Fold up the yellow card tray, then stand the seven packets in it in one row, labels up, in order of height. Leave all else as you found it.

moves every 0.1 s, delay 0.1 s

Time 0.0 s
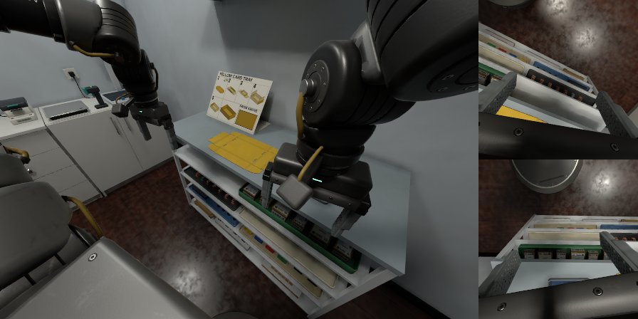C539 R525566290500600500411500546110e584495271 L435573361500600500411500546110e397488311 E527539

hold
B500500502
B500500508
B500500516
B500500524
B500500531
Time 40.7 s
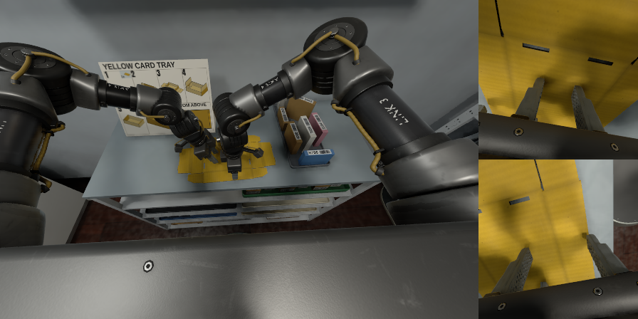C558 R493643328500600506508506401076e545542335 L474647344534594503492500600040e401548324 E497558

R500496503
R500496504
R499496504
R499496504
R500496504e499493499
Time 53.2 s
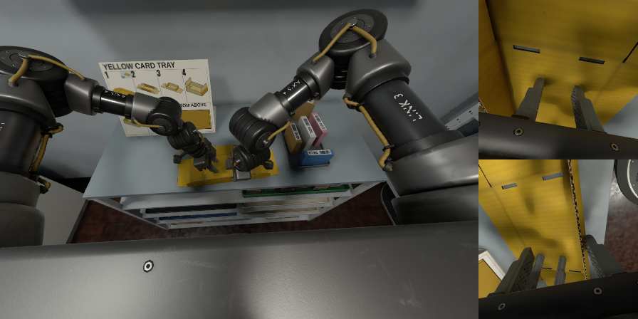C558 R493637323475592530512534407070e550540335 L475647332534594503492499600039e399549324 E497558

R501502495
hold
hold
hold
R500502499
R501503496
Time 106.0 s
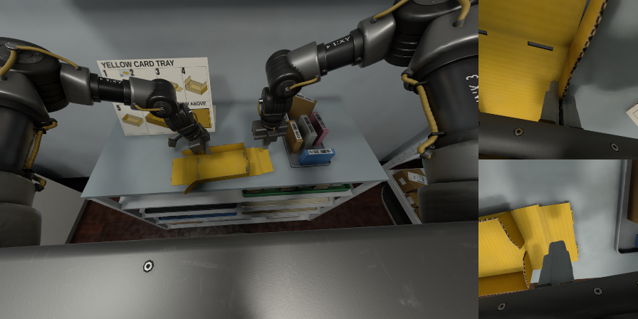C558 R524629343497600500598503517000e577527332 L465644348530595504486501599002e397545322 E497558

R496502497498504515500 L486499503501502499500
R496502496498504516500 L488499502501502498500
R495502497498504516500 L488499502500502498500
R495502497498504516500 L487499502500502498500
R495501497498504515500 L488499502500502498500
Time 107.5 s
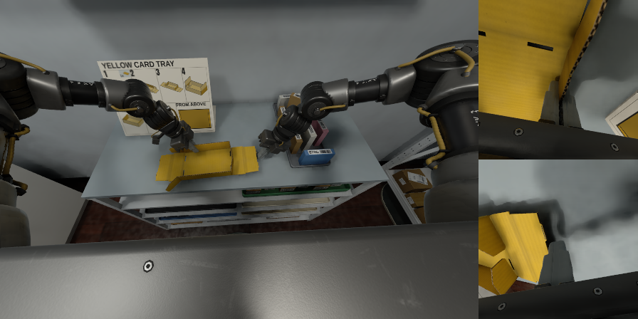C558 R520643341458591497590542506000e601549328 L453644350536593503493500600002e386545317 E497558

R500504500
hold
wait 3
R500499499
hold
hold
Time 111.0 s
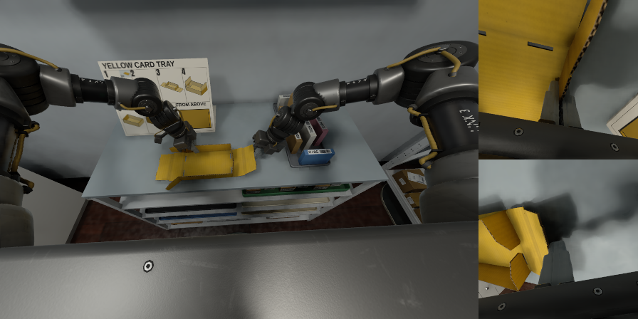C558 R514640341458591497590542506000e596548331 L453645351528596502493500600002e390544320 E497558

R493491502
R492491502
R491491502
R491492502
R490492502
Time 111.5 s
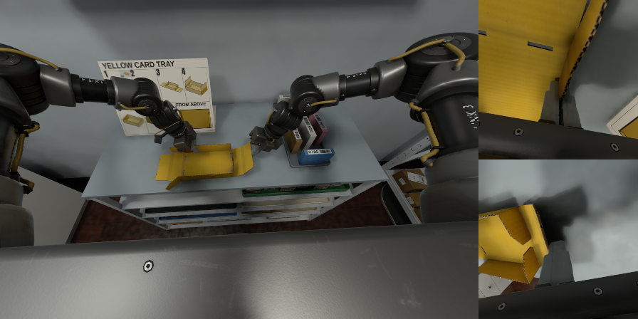C558 R510636341458591497590542506000e594546331 L453645351528596502493500600002e390544320 E497558

R488491502
R486489502500500500514
R486490501500500500509e488490503
R488492501500500500516
R489495501
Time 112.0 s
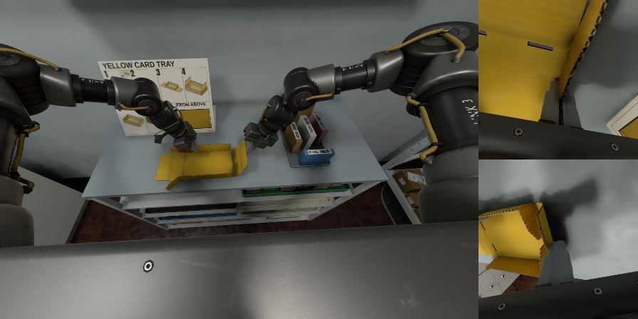C558 R505631341458591497590542506004e590543332 L453645351528596502493500600002e390544320 E497558

R489496501500500500516
R488497501
R488498501500500500508
R488500501
R489501501499500500508
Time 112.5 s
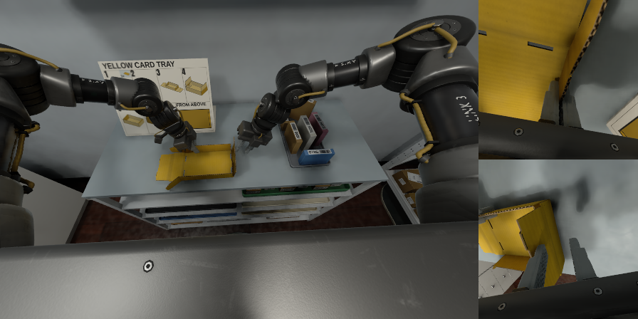C558 R500629340458591497590542507032e585541334 L453645351528596502493499600002e391544320 E497558

R489503501
R489504501500500500508
R490505501
R491505500
R490506500
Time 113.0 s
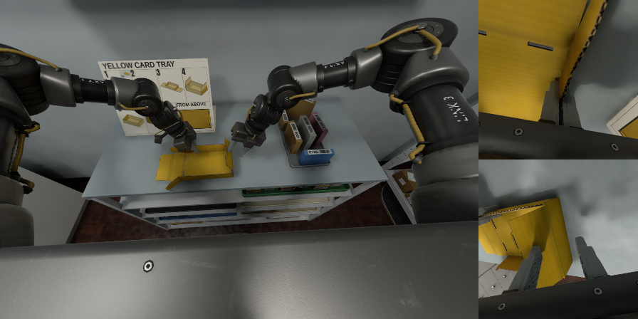C558 R494631340458591497591542506047e580543335 L453645351528596503493499600002e390544320 E497558

R489506500
R490505501
R492504501
R495503501
hold
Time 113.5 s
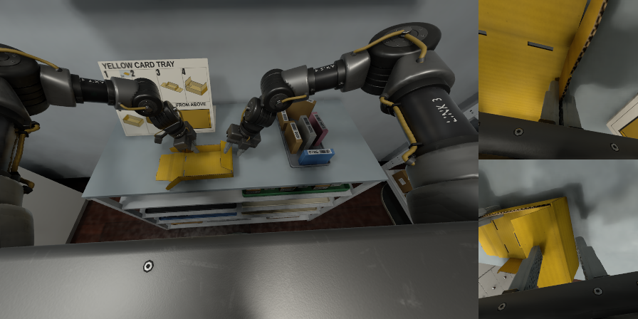C558 R491633340458591497591542506047e576544336 L453645351528596502493499600002e390544320 E497558

hold
hold
R497504501
R495507501500500500497
R494508501
R495508501499500500492
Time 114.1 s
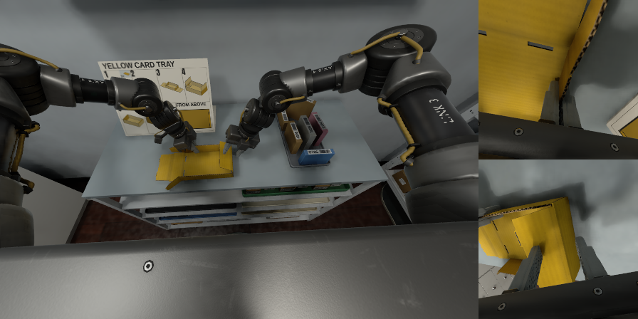C558 R490634340458591497591542506047e575545336 L453645351528596503493499600002e390544320 E497558

R496508501
R497508501500500500495
hold
R499504501500500499500
R499504501500500495500
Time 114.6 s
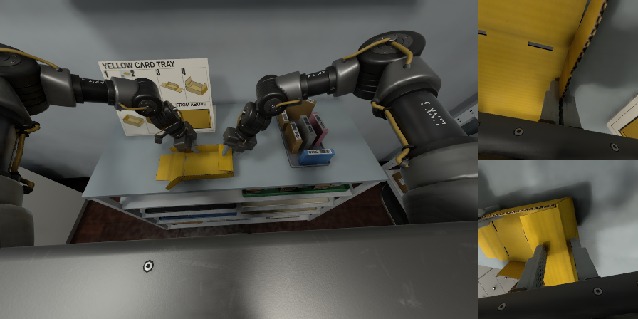C558 R488636340457590497590543507034e573547336 L453645351528596503493499600002e391544320 E497558

R500506501500500490500e473488501
R500508501501500486500
R499509501501500485500
R499509501501500485500
R500510501501500484496
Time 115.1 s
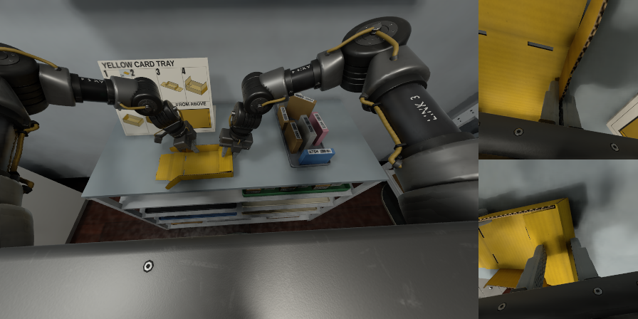C558 R487638340475597499596525507034e557541336 L453645351528596503493499600002e391544320 E497558

R501511501501500485500
R502512502500500486500
R501512502500500489500
R501513501500500491500
hold
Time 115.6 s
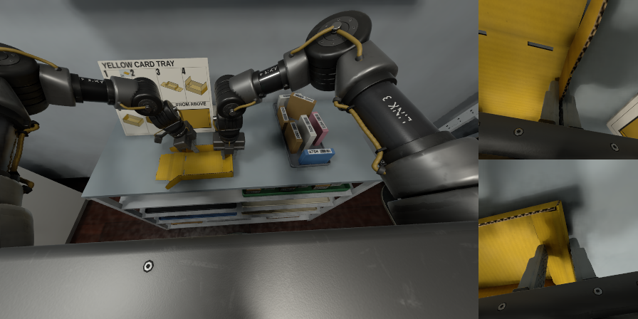C558 R488641340496600500600504507031e543541334 L453645351528596503493499600002e391544320 E497558

hold
hold
hold
R502503502500500500493
R503504502
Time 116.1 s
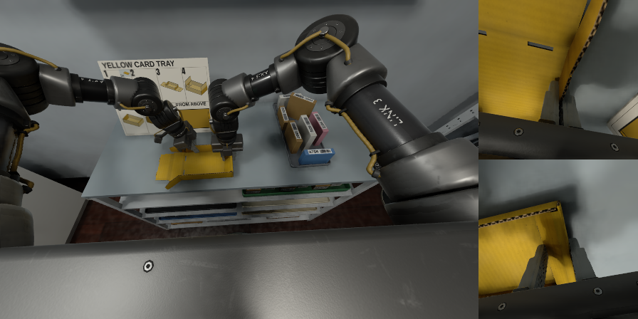C558 R488643339500600500600500507031e540541334 L453645351528596503493499600002e391544320 E497558

hold
R501503502500500500494
R502503502
R502503502
R502503502
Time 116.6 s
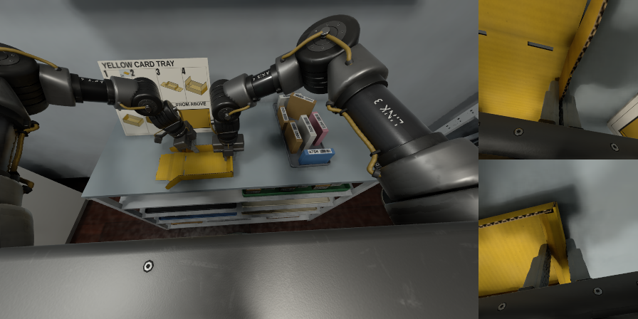C558 R489643340500600500600500507022e541542334 L453645351528596503493499600002e391544320 E497558

R502503502500500500492
R503504502
R504504502
hold
R503504502500500498491
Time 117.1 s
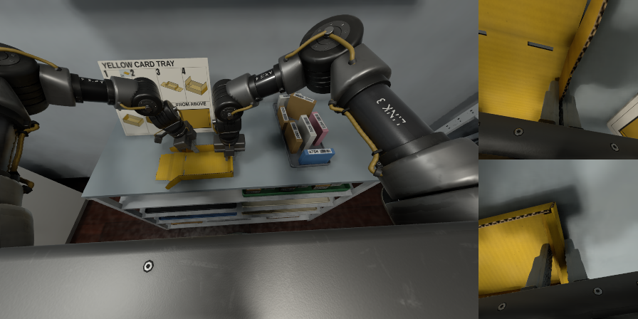C558 R489643340498600500600502507018e543542334 L453645351528596503493499600002e391544320 E497558

R504504502
R504505502
hold
R503505502500500498493
R503505502500500498493
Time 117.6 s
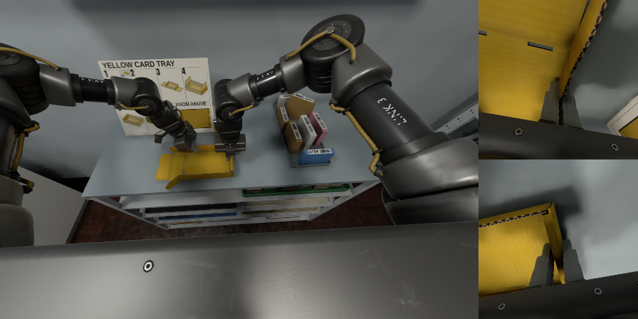C558 R490643340499600500600501507010e543542334 L453645351528596503493499600002e391544320 E497558

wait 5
R500506501
R500507501
R500508501
hold
hold
L500506500
L500503500499500501524
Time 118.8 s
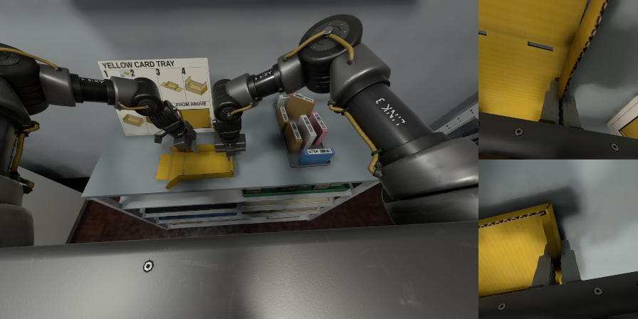C558 R490643340500600500600500507009e542542334 L453645351528596503493499600002e390544320 E497558

L500502500
hold
hold
hold
hold
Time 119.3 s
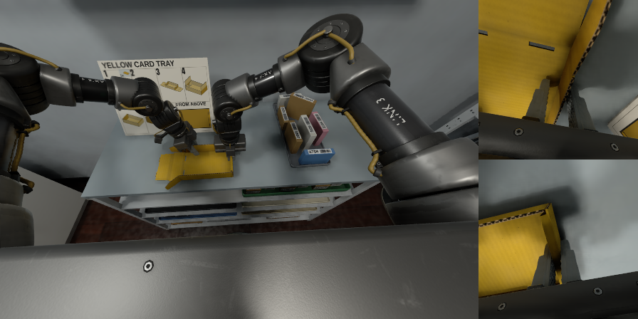C558 R490643340500600500600500507009e542541334 L453645351527596502493500600026e391544320 E497558

L499500501
L497492501
L495484501
L494479501
L494478500
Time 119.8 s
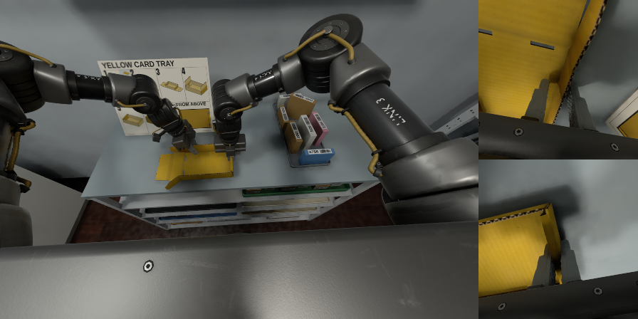C558 R490643340500600500600500507009e542541334 L452642351527596502493500600026e390542319 E497558

L494478501e494482494
L495480501
L497488501
hold
hold
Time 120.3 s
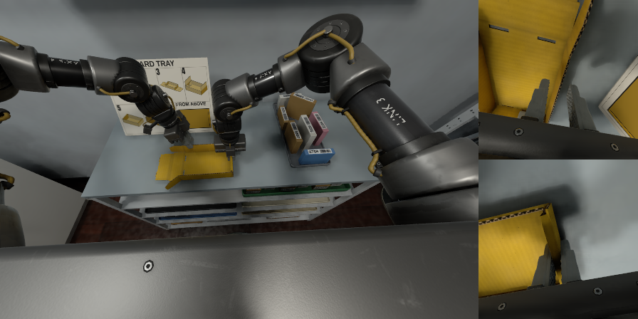C558 R490643340500600500600500507009e542541334 L449631351527596502493500600026e387534317 E497558

hold
L499501501
hold
L498502502
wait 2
R500508501
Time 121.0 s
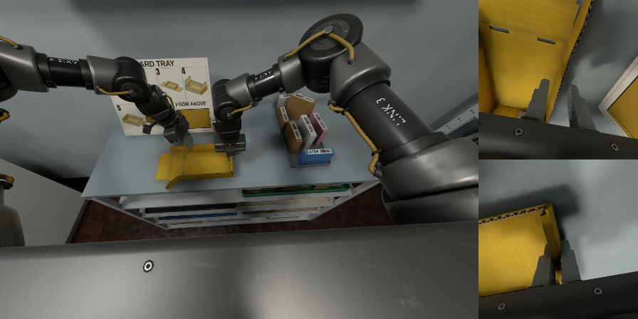C558 R490643340500600500600500507009e542541334 L449632351527596502493500600026e387534317 E497558

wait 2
R501508501500500498500
R501508501500500496500
R501508502500500494500
R502508502500500493500
R502508502500500492500
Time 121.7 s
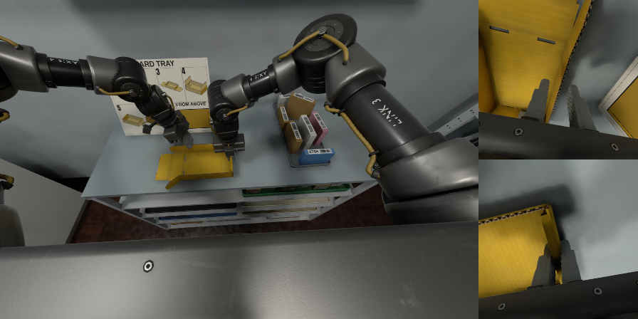C558 R490643340506600501600494507010e537541333 L449631351527596502493500600026e386534317 E497558

R502508502500500492508
R502508502500500491500
R502508502500500490509
R503508502501500490500
R502507501501500492507
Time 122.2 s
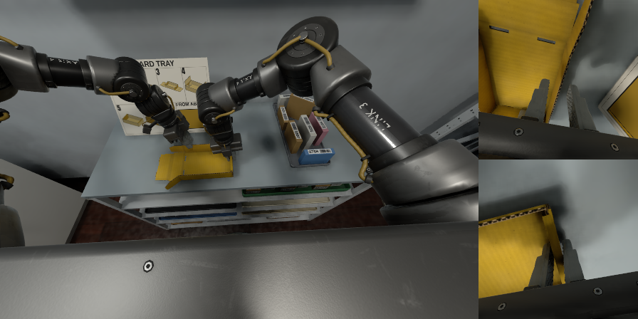C558 R491644340517599501598483507014e530541330 L449632351527596502493500600026e387534317 E497558

R502507501501500493500
R502507501500500494500
hold
hold
hold
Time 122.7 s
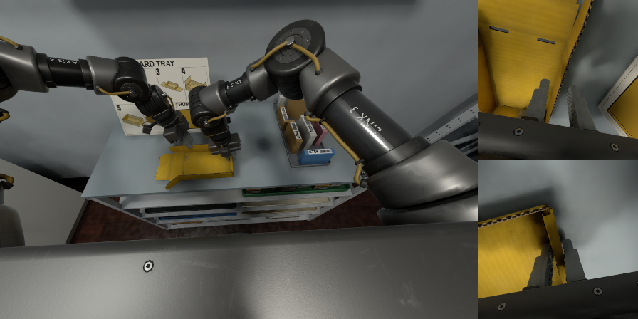C558 R491644340522598502597478507016e526542329 L449632351527596502493500600026e387534317 E497558

R501504501500500499515
R501502501500500501504
hold
R501501501500500501500
R500499500500500505500
R499498499499500511496
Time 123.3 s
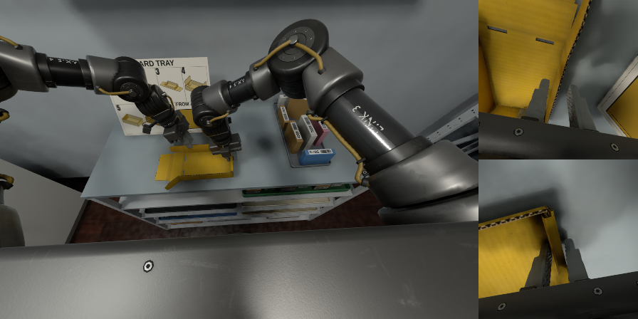C558 R491644339519598501598481507020e530542329 L449632350527596502493500600026e387534316 E497558

R497498500499500514500 L501500500
R496498500499500514500e531498509
R497498500499500509500
hold
hold
